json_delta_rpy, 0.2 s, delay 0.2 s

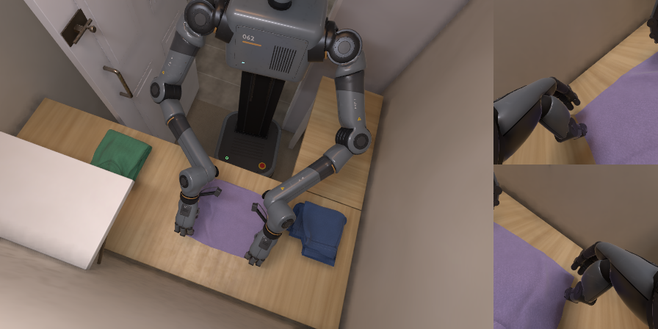R 655 -136 862, 8 5 -100, 99 -12 7, 39, tips 17 19 124, 26 74 125, 6 74 125, -15 74 121. L 694 105 860, 5 -7 -100, -97 22 -6, 39, tips 17 -19 123, 26 -74 124, 6 -74 124, -15 -74 121. Base. Camera 749 6 1887, -34 1 -94, -21 98 8

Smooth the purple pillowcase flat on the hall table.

{"right": {"position": {"x": 15.2, "y": -0.7, "z": -5.5}, "rotation": {"roll": 0.1, "pitch": 1.3, "yaw": -0.9}}, "left": {"position": {"x": 13.7, "y": -1.2, "z": -5.0}, "rotation": {"roll": 0.4, "pitch": 1.0, "yaw": 0.5}}}
